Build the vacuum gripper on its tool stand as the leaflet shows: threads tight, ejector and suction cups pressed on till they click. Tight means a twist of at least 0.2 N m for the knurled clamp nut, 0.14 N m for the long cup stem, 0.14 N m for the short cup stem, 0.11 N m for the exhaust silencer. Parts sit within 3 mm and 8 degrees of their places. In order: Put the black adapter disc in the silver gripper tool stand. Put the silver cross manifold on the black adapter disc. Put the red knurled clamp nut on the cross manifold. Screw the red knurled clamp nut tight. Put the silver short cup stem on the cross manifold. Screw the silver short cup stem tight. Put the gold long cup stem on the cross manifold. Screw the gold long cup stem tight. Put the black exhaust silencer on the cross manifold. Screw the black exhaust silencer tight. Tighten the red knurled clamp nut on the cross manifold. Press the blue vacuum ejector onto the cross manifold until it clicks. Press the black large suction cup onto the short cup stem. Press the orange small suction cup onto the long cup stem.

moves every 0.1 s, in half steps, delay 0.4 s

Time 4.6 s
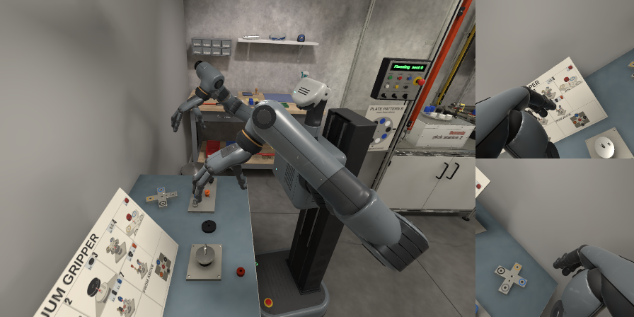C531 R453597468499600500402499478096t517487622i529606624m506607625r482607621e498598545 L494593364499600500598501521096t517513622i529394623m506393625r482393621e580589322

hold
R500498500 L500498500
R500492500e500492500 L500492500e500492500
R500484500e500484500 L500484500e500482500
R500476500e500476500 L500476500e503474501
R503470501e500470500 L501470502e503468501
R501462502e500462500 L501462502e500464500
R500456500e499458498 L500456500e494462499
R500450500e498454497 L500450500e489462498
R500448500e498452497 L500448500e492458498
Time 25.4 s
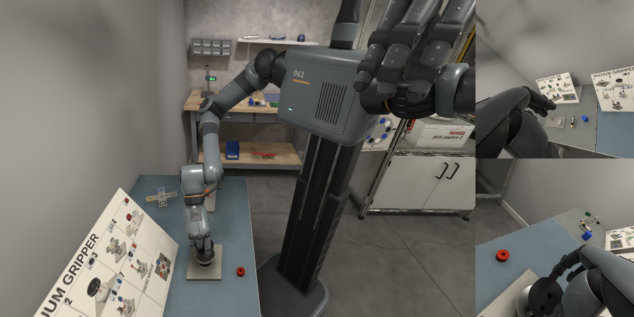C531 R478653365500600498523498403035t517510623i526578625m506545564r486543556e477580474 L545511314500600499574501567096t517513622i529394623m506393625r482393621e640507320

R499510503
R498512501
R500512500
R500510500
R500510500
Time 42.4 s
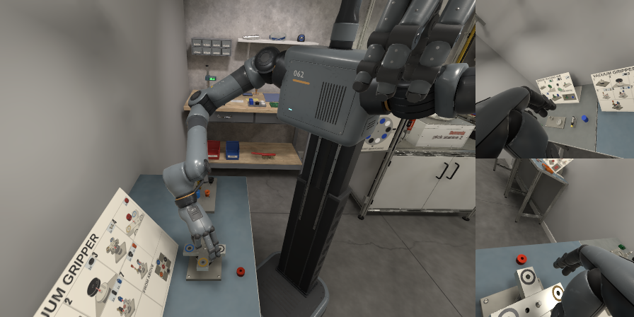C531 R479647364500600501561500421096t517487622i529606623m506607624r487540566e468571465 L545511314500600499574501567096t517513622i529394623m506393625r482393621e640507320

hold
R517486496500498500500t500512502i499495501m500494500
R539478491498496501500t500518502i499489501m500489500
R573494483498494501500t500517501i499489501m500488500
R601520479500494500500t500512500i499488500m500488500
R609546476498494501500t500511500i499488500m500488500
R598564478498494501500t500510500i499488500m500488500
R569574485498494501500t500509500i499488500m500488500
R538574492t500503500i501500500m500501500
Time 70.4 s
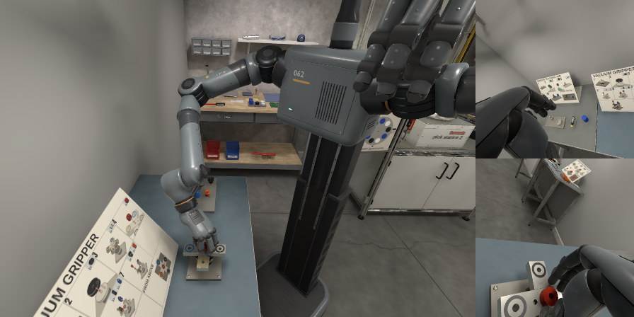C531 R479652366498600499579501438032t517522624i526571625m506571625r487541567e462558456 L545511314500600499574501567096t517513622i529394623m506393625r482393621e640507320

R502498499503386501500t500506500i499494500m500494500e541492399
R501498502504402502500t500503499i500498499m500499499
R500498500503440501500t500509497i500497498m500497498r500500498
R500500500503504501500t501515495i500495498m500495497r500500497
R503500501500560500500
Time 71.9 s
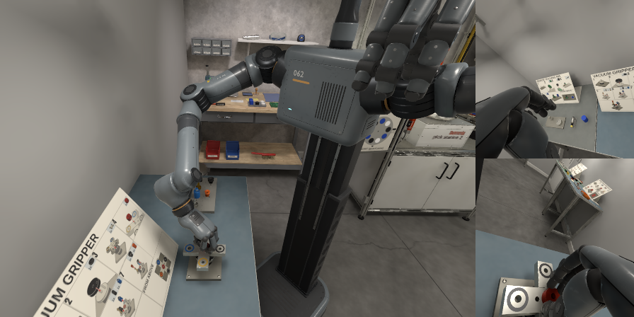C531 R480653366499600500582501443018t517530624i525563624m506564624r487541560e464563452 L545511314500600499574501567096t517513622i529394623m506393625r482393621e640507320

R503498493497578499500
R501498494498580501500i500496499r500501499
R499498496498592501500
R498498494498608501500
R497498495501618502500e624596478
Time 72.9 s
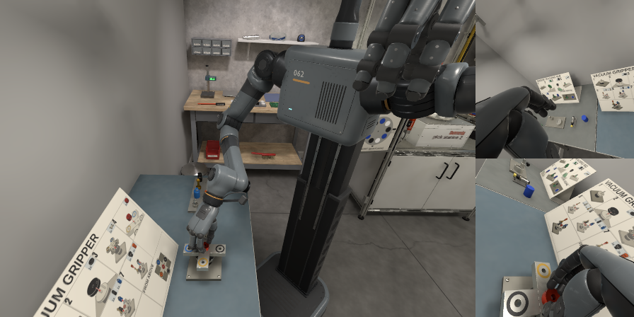C531 R480653366500600500434500425018t516529624i525563624m506564625r486542556e495594476 L545511314500600499574501567096t517513622i529394623m506393625r482393621e640507320

R497500499504556502500t500499500i500502500m500501500
Rt501498500i500503500m500501499
Rt501498500i500503500m500502500
R502500503502500499500t501496500i500505500m500504500r500500501
Rt501495499i501505500m500505500r500499505
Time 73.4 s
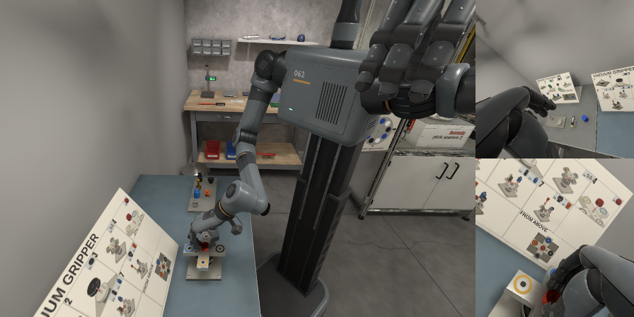C531 R479653366500600499400500509020t515527624i525562624m506565625r486542556e511603455 L545511313500600499574501567096t517513622i529394623m506393625r482393621e640508320

Rt501497500m500504500
R500502500500480500500i500503501r500499505
R500500500500450500500t500501500i500502500r500499505e464494548
R501498502502420499500i500501500r500499505
R501498502500396500500e425468586
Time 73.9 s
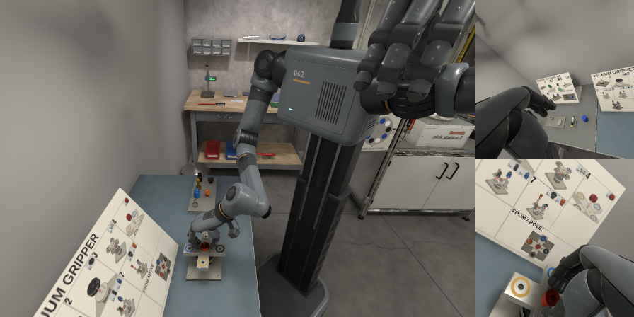C531 R479653366499600500401499514031t516522623i526569624m506569625r487542559e512602452 L545511314500600499574501567096t517513622i529394623m506393625r482393621e640507320

R502500503499384498500r500500502
R501500502499382498500e405436570
R503498501499382498500
R502498499499380498500
R500498500499392498500
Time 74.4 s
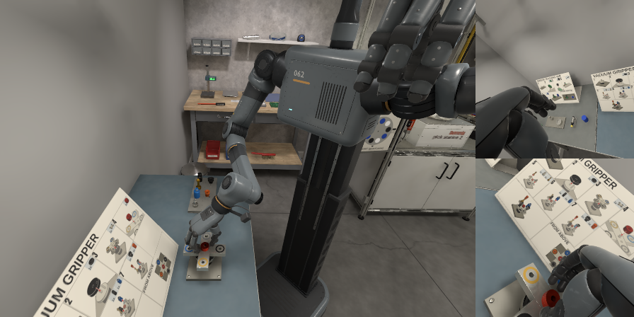C531 R480653366499600501413500450032t517522623i526571624m506571625r487540566e501599466 L545511314500600500574501567096t517513622i529394623m506393625r482393621e640508320

R498496501499410498500
R498498501501422497500e418390444
R498498501501430497500
R494498502499438498500e452406427
R493498500500442500500e476444442
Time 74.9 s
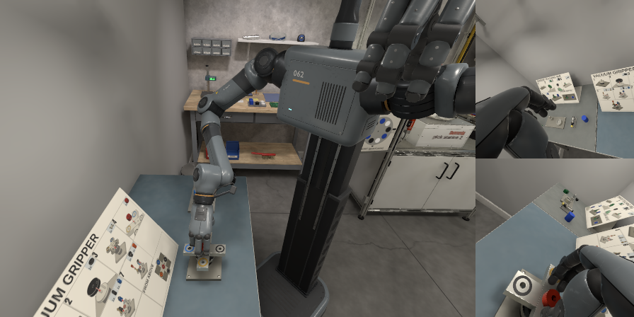C531 R480653366498600500500500400032t517522623i526571624m506571625r487540566e475578475 L545511313500600499574501567096t517513622i529394623m506393625r482393621e640508320

R497498499502444499500
R503496498502436499500e509522470
R502496499502418499500e524554467
R504498502502400499500t500503500i500498500m500497500
R503498501502388499500t500505500i500496500m500495500
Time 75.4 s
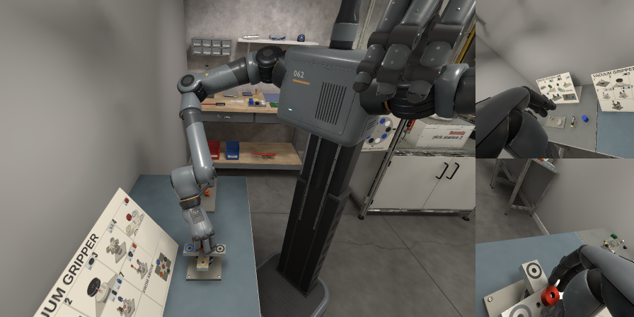C531 R479653366498600499556500417032t517522623i526571624m506571625r487540566e460555459 L545511313500600499574501567096t517513622i529394623m506393625r482393621e640508320

R501498497502382499500i500496500m500495500
R501498497502382499500t500504500i500496500m500495500
R501498497503384501500t500504500i500496500m500495500e542492396
R500498500504398502500t500499500i500496500m500495500
R500498500502424503500i500496500m500494500
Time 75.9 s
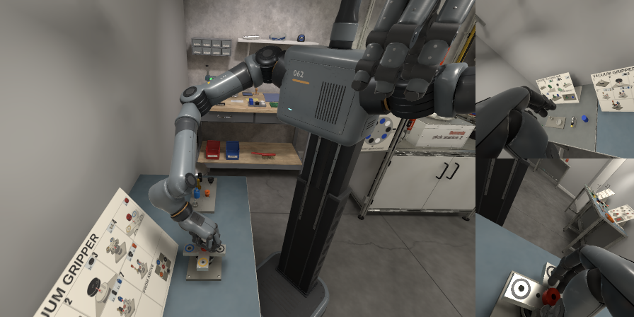C531 R480653366499600498599501489026t517525623i525568624m506567625r487540566e465563445 L545511314500600499574501567096t517513622i529394623m506393625r482393621e640508320

R500498500501484502500t500503499i500499499m500499499
R498500501501546502500t501509498i500498499m500498498r500500499
R498500501500590500500t501512498i500496499m500497498r500500497e468502560
R498500501500610500500t502511498i500495499m500496498
R501500502499618498500t502511497i500494498m500495498r500500497e460500603
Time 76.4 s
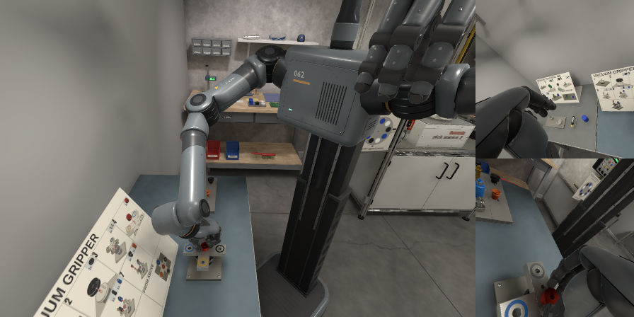C531 R480653366500600499573501568020t517526624i525564625m506561625r487540566e474563423 L545511313500600499574501567096t517513622i529394623m506393625r482393621e640508320

R502500503499618498500t503512497i499493498m500494498r500500497
R501500502499612498500t503513497m500494498
R501500502500606500500r500500497e480482590
R503500501499596498500
R503500501497582499500i499492498r500501497e501504567
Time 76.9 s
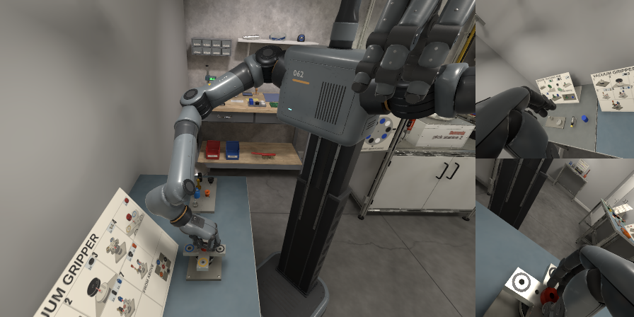C531 R480653365499600499599501486017t516529623i525564624m506561624r487541563e467563439 L545511313500600500574500567096t517513622i529394623m506393625r482393621e640507320

R504500499497574499500e517532566
R506500498497574499500
R506500498497576499500m500495498r500501498
R506500498497578499500
R505500497497586499500
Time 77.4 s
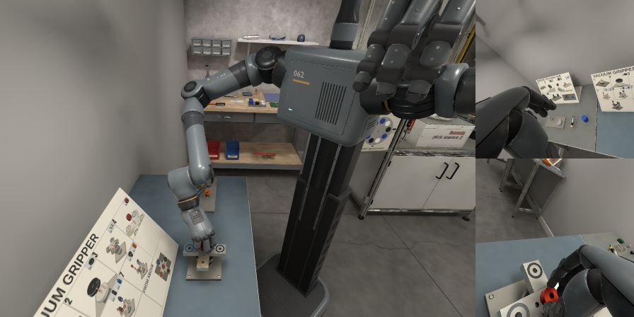C531 R479653366498600501552501414017t516529623i525564624m506560624r487541559e463561461 L545511313500600500574501567096t517513622i529394623m506393625r482393621e640508320

R505500497498604501500
R504500495498616501500
R502500496498620501500
R501500494498620501500t505514496i499494498m500496498r500501500e610566437
R501500494499620503500
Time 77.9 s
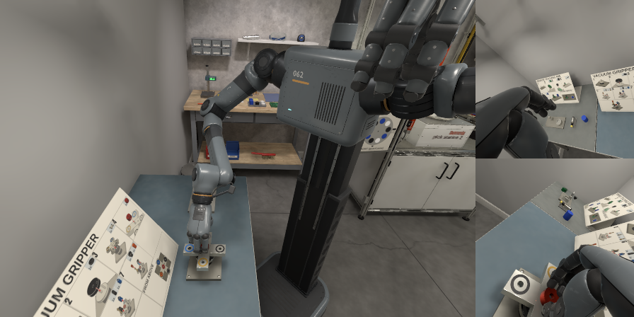C531 R479653366500600501480501402017t516529624i525564624m506560624r486542556e478581476 L545511314500600499574500567096t517513622i529394623m506393625r482393621e640508319

R501498494501612502500t503508498i500497499m500498499e574528405
R501498494501596502500t500501500i500500501m500500501r500499500e537508411
R501498494501570502500t499499500i500501500m500501500
R501498494501534502500t500499500i500502500m500502500
Rt501499500i500503500
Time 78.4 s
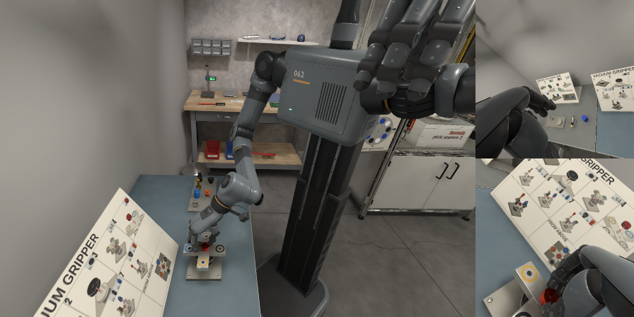C531 R479653367500600500404500473017t516529623i525564624m506560624r486543556e508602466 L545511314500600499574501567096t517513622i529394623m506393625r482393621e640508319

Rt501498500i500503500m500502500
Rt501495500i501505500m500508500r500499503
Rt501495500m500509500r500499505
Rt501498500m500506500r500500507
R500500500500496500500r500499506
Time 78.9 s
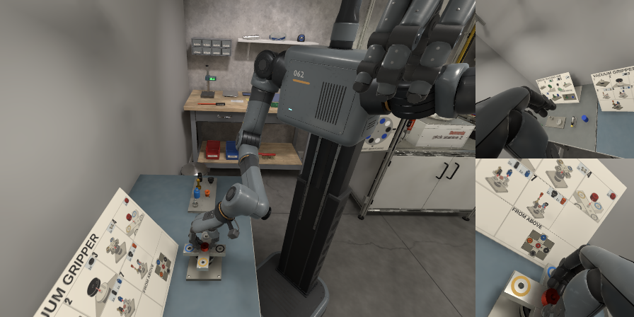C531 R479653366500600501401500514023t515526624i525566625m506564625r487542556e515603452 L545511313500600499574501567096t517513622i529394623m506393625r482393621e640508320

R498500501498472501500r500499505
R498500501497440499500e458494559
R499500503499412498500r500500502
R499500503500392500500e420468589
R501500502500384500500
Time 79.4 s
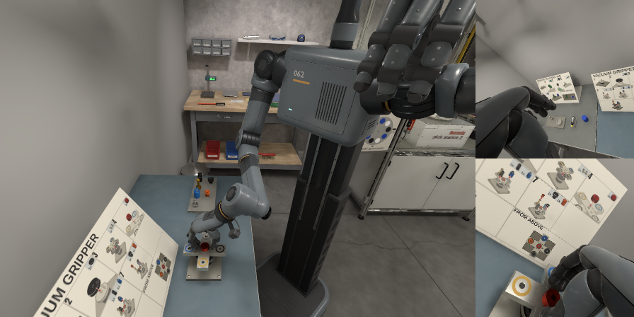C531 R480653366500600501400500510033t516522624i526571625m506572625r487541564e515603452 L545511313500600500574501567096t517513622i529394623m506393625r482393621e640508320

R503498501499380498500e400432566
R503498501499380498500
R501498502499382498500
R500500500498398497500
R498498501498414497500
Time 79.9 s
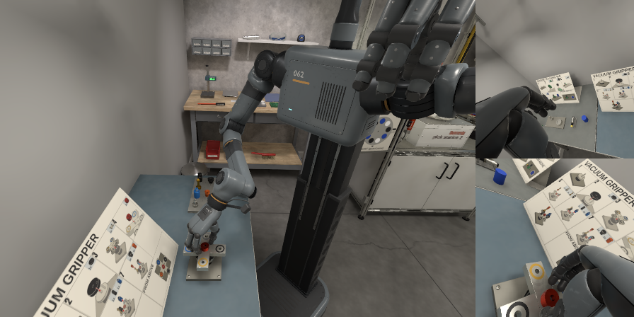C531 R480653366499600501431500428033t516522624i526571625m506572625r487540567e497597471 L545511314500600499574501567096t517513622i529394623m506393625r482393621e640508320

R498498501501422497500
R497498502502428499500
R494498502502436499500
R496498501502440499500
R501496497502434499500e499498455
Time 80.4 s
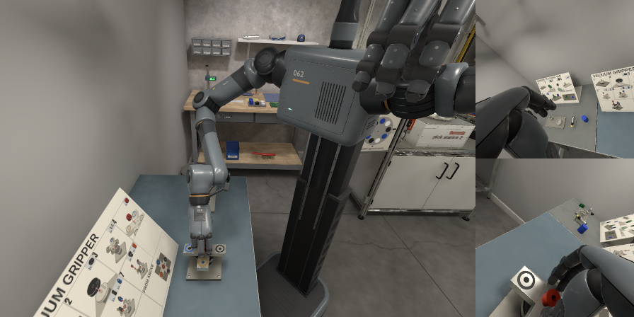C531 R480653366499600500519500402033t516522624i526571625m506572625r487540567e471573472 L545511314500600499574501567096t517513622i529394623m506393625r482393621e640507320

R502496499502418499500
R504498502501400497500t500502500i500499500m500498500
R502496499501390497500t500506500i500495500m500495500
R501498497502382499500m500495500
R501498497502380499500t500505500i500495500m500495500
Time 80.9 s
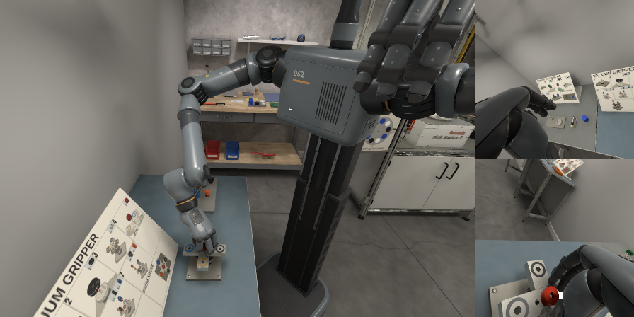C531 R479653366498600500573501431033t516522624i526571625m506572625r487540567e461557456 L545511313500600499574501567096t517513622i529394623m506393625r482393621e640508320

R502498499503382501500t500504500i500495500m500495500e543498395
R502498499503396501500t500504500i500501500m500495500
R500498500503416501500t500503499i500499499m500499499
R501500502503470501500t500508498i500497499m500498499r500500498
R503500501501534502500t501514495i499494498m500495497r500500497e489498517
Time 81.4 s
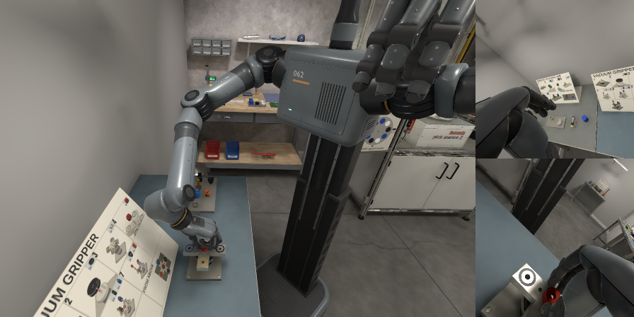C531 R480653366500600498596500528021t517528624i525566625m506566625r487540567e469563434 L545511313500600499574501567096t517513622i529394623m506393625r482393621e640508319

R503500501501582502500t501515496i500494499
R503500501500606500500t501513497r500500497e459500580
R503498501499616498500t501513497m500494498r500500497
R503498501499618498500t501514496i500494499
R503500498499612498500r500500497e471488601
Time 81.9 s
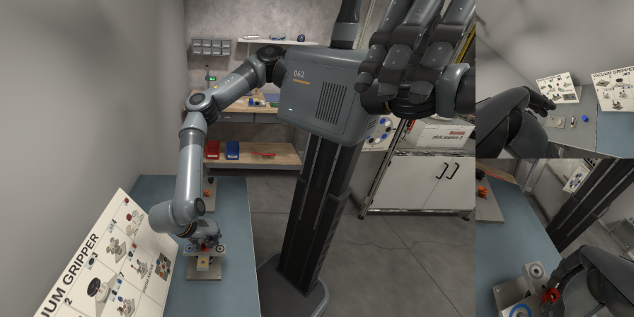C531 R480653366499600499586501551018t517530623i525564624m506564624r487540564e474562424 L545511313500600500574501567096t517513622i529394623m506393625r482393621e640508320

R501500497498608501500m500493498
R501500497498596501500t502514496r500501497
R501500497497580499500
R499500496499568498500e508514555
R501500494499566498500r500501498
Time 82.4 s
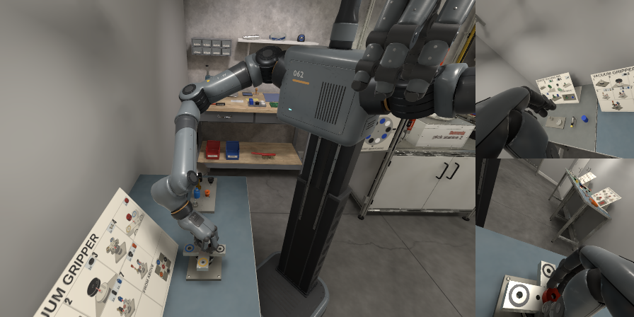C531 R480653366499600500587501450018t516530623i525563625m506564624r487540560e464561448 L545511314500600499574501567096t517513622i529394623m506393625r482393621e640508320

R502500496497570499500e544574567
R502500496498574501500
R499500496498578501500
R499500496498590501500
R498500494501608502500
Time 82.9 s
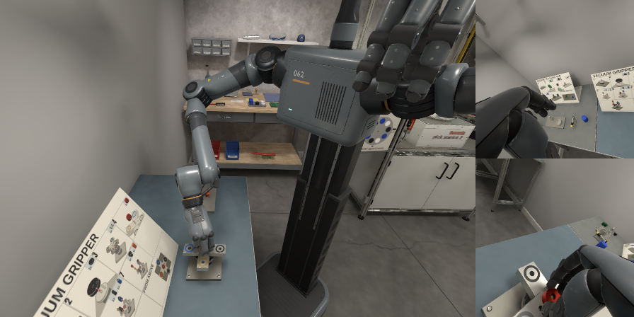C531 R480653366500600501534501406018t516529624i525563624m506564624r487542557e464562465 L545511314500600500574501567096t517513622i529394623m506393625r482393621e640508320

R497500495501618502500e620598483
R495500496501622502500
R496500498501622502500e602562430
R496500498501618502500t502513496i500497498m500496498r500501500
R497500499501606502500t501505499i500499500m500498500e566526408
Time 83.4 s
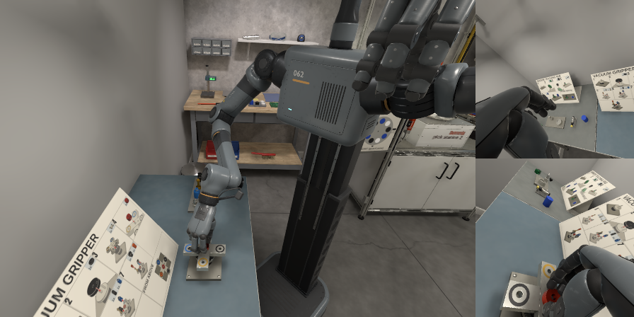C531 R480653366501600500452501412018t516529624i525562624m506564625r486542556e486588477 L545511314500600499574501567096t517513622i529394623m506393625r482393621e640508320

R497500499503588501500t501500500i500501500m500501500r500499500e530506418
R498498501503554501500t500499500i500501500m500501500r500499500
R498500501503522501500t500498500i500502500m500502500
Rt500498500i500503501m500502500
Rt500496500i501506501m500504500r500500501
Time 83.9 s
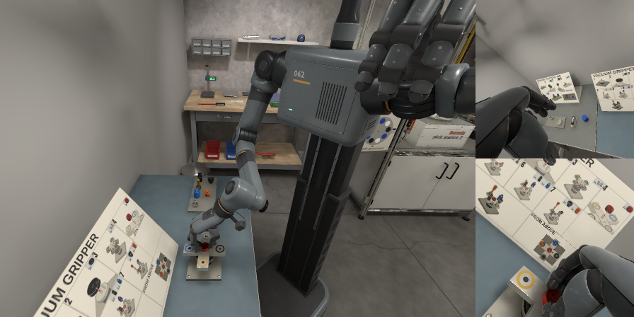C531 R480654366500600498400500497019t515528624i525563624m506564625r486543556e511603460 L545511313500600499574501567096t517513622i529394623m506393625r482393621e640508319

Rt501495500i501506500m500505500r500499505
Rt501497500r500500506
Ri500503500r500499505
R500500500502488499500t501501500r500499505
R501498502502458499500r500499504
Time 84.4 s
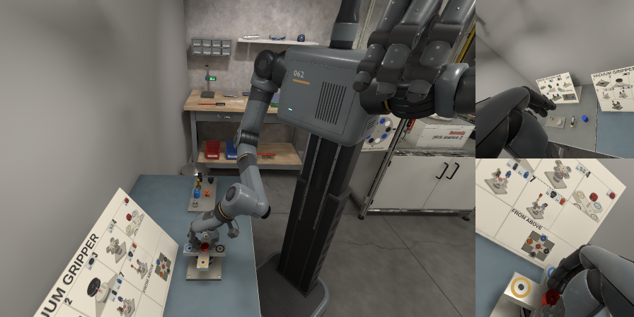C531 R479653366500600499401500514027t516524624i525567625m506568625r487542557e513603453 L545511314500600499574501567096t517513622i529394623m506393625r482393621e640508320

R502498503501428502500r500500503e450488566
R504500502500404500500r500500502
R501500502499388498500e415458585
R501500502499380498500
R501500502499380498500
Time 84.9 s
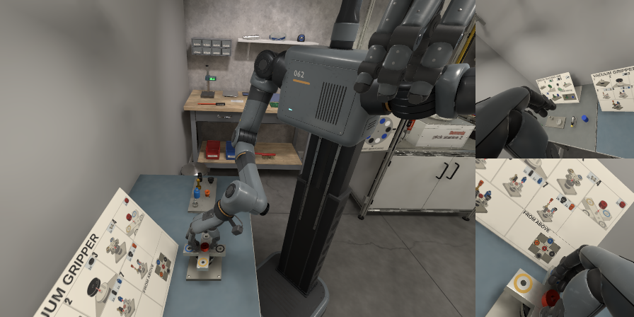C531 R479653366500600501400500493032t517522624i526571625m506571625r487540565e511602456 L545512313500600500574501567096t517513622i529394623m506393625r482393621e640508320

R503500501499382498500e391408527
R503498501499388498500
R498498501499406498500
R500498500499420498500
R498498501501426497500
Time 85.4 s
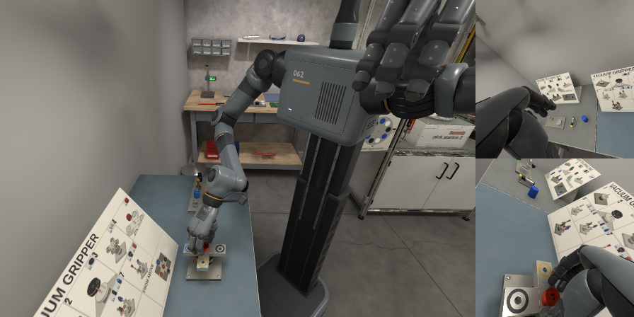C531 R480653366499600501456500410032t517523624i526571625m506571625r487540567e489590475 L545511314500600499574501567096t517513622i529394623m506393625r482393621e640508320

R497498502501434497500
R492496503502442499500e467430436
R496498501502446499500e490474456
R503498498502442499500e504510466
R503498498502424499500e520546468
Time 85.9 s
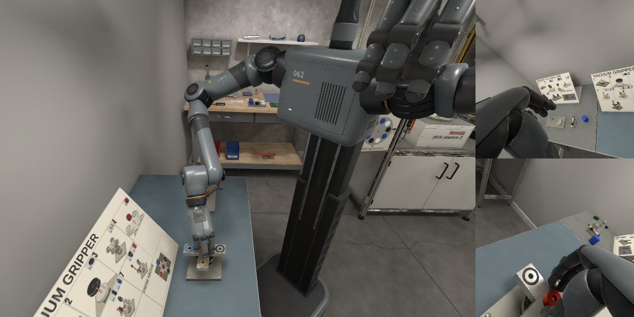C531 R480653366498600499536500407032t517523624i526571625m506571625r487540567e465564467 L545511314500600499574501567096t517513622i529394623m506393625r482393621e640508320

R504498502502404499500t500502500i500498500m500498500
R503498501501390497500t500506500i499494500m500494500
R501498497502384499500
R502500499502382499500t500505500i499494500m500494500
R502498499503382501500t500505500i499494500m500494500e542496393
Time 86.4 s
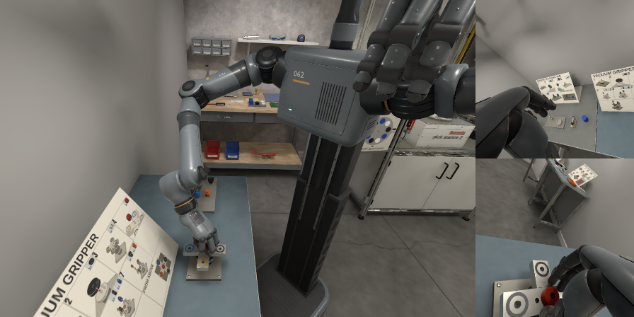C531 R480653366498600499583501444032t517523624i526571625m506571625r487540567e462560455 L545511314500600499574501567096t517513622i529394623m506393625r482393621e640508319

R502498499503392501500t499500500i499494500m500494500
R502498499503410501500t500505499i500497499m500498499
R498500501501442502500t500511497i500494498m500498498r500500498
R498500501501476502500t501517495i499493497m500497497r500500497
R498500501i499492497m500496498
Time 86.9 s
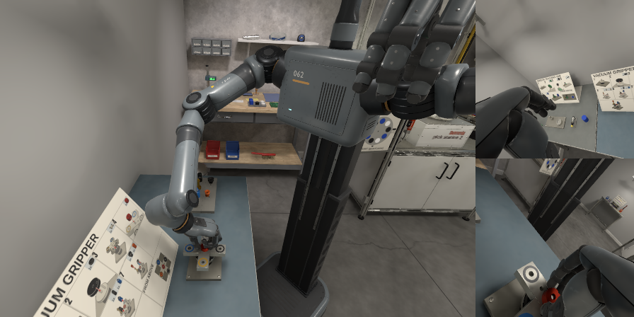C531 R480653366501600498589501545020t517527624i525564626m506563625r487540567e471563430 L545511313500600499574500567096t517513622i529394623m506393625r482393621e640508319

Rt502513496r500500497
R501498502501500502500t502515496i499491497m500495498r500500497
R501500502501516502500t503518494i499489496m500493497
R501500502500540500500t503519494r500500497e485498522
R499500503500564500500t503517495i499490497m500495498
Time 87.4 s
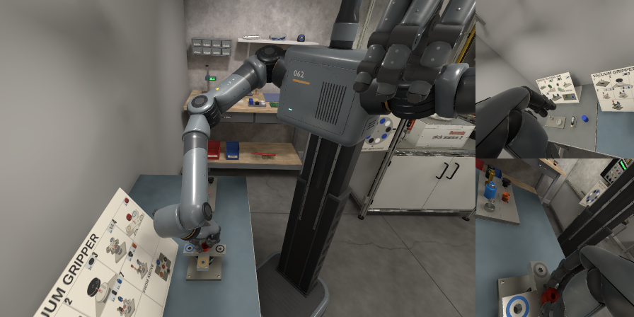C531 R480653366501600499568500573017t516529624i525564625m506562624r487540564e476563421 L545511313500600500574501567096t517513622i529394623m506393625r482393621e640508320

R499500503500580500500t503515496i499491498m500496499r500501497
R501500502499588498500t503517495i499490497m500495498e465504571
R501500502499590498500t503519495i499489497m500493498r500501498
R501500502499590498500t503520493i499488496m500493497r500501498
R501500502500590500500e477496585
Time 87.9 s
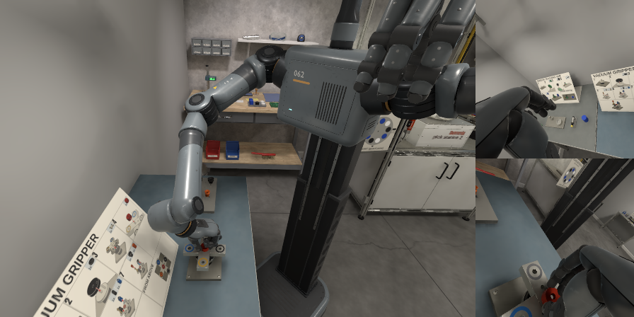C531 R480653366500600499589501545017t516529623i525564625m506562624r487540560e473563425 L545511313500600500574501567096t517513622i529394623m506393625r482393621e640508320

R503500501500590500500r500501499
R502500499499590498500t505520494
R500500500497586499500e486484567
R500500500498580501500e493490558
R502500499499568498500e508514555
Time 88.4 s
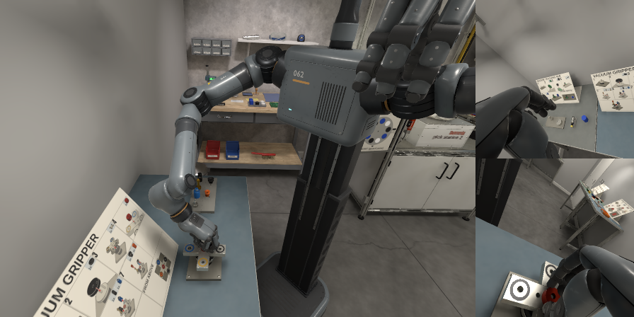C531 R480653366499600500594501465017t515530623i525564625m506562624r487542557e465564446 L545511313500600500574501567096t517513622i529394623m506393625r482393621e640508320

R500500500500474500500t508520494m500492497
R500500500
hold
hold
hold
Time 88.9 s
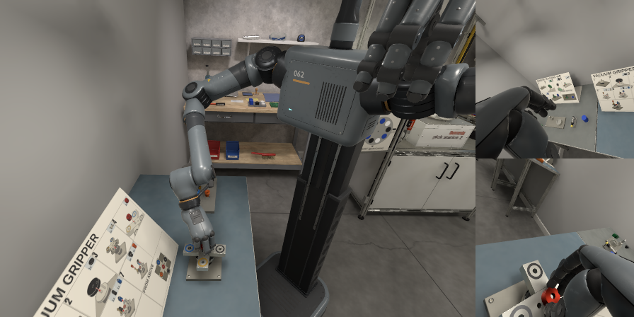C531 R479653366500600500553500415016t513530623i525563625m506563624r486543556e464562463 L545511314500600500574501567096t517513622i529394623m506393625r482393621e640508320

Ri499487496m500495498
R504500502500508500500t504524491i499484495m500492497
R504500499499522498500t505525491
R504498499499532498500
R504498499497536499500t506526490
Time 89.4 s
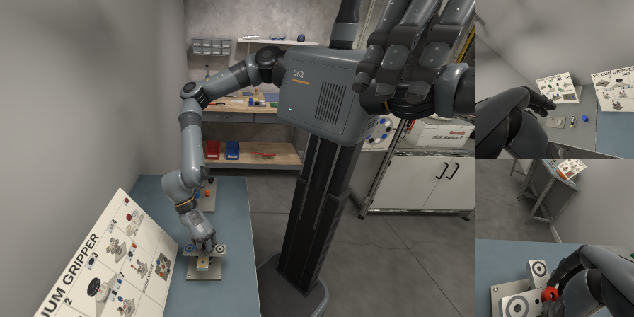C531 R479653366499600500570501429016t518530623i525564625m506561624r486543556e463561457 L545511313500600499574501567096t517513622i529394623m506393625r482393621e640508320

R504498499498538501500
R503498498500538500500
R505498497499536498500t510526491m500490496
R505498497497538499500
R503498498498530501500
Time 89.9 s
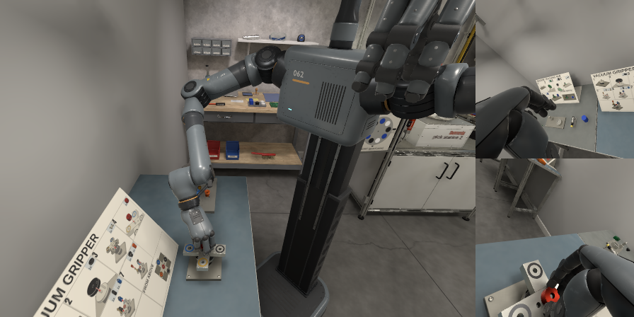C531 R479653366500600499551500414016t514530623i525563625m506562624r486543556e463561462 L545511314500600499574501567096t517513622i529394623m506393625r482393621e640508320

R503498498498516501500t512527490
hold
hold
Rt513527490
R506498498500492500500t507514496i499493498m500495498
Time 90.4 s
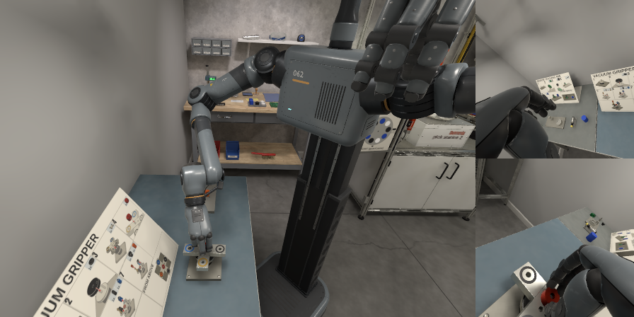C531 R479653366499600500525500403016t513530623i525562625m506562625r486543556e467568469 L545511314500600499574501567096t517513622i529394623m506393625r482393621e640508320

R506498498500478500500t499500500i500499500m500501500
R505496497500476500500t499499500i500501500e476462470
Rt500499500i500502500m500502500
R499486506500494500500t501499500i500503500m500502500
R497464517500492500500t501499499i500503500m500503500
R487460542500478500500t502494500i501508500m500509500r500499504
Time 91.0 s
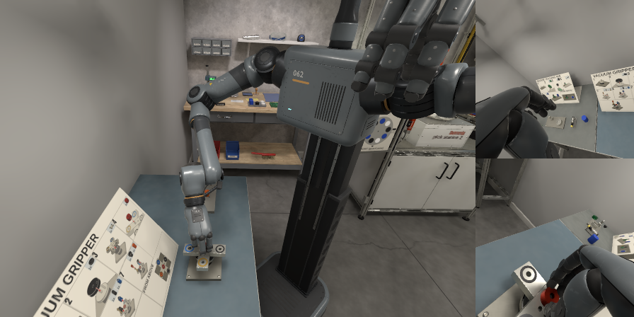C531 R479653366499600499532500405017t513528623i525563625m506561624r486543556e466566468 L545511314500600499574501567096t517513622i529394623m506393625r482393621e640508320

R475480579502462499500t503494500m500509500r500498506
R467498603502450499500t503499500i500503500m500504500r500498508
R463510615502442499500t502496500i500504500m500505500
R465516621502436499500t501497500r500500504
R465518624501436497500t501497500
